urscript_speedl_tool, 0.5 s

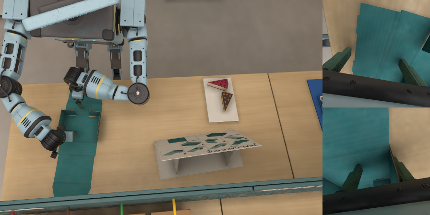R -404 1333 390, -1 91 42, -100 -1 0, 68. L -343 1329 586, 0 100 -3, -3 -3 -100, 110. Base. Camera 2090, 5 93 37, 100 -5 0

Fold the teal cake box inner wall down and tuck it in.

speedl(in_tool([0.000, 0.000, 0.000, 0.00, 0.00, 0.00]), a=5) # right
rq_move(93) # right
speedl(in_tool([-0.006, 0.003, 0.012, -0.02, 0.01, 0.00]), a=5) # left
rq_move(0) # left
set_base([0.000, 0.000, 0.000])
